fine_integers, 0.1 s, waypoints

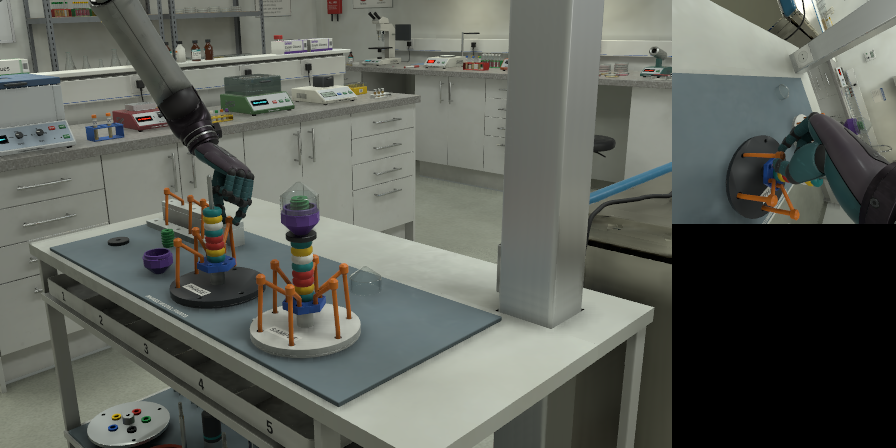R 539 -198 127, -28 -14 -95, 50 -87 -1, 2, tips 16 34 124, 16 59 126, 6 44 66, -10 42 59, -22 41 53. Base. Camera -159 -1251 486, 64 71 -29, 73 -68 -3
53891,-19760,12710,29320,7880,-4722,246,1554,3396,12446,1625,5889,12557,645,4396,6614,-988,4183,5852,-2184,4065,5330,0,0,0

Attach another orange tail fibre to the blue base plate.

54033,-19621,12529,29552,6796,-5166,92,1661,3929,12317,1680,5419,12422,641,4399,6571,-995,4181,5844,-2106,4149,5210,5,-41,-1
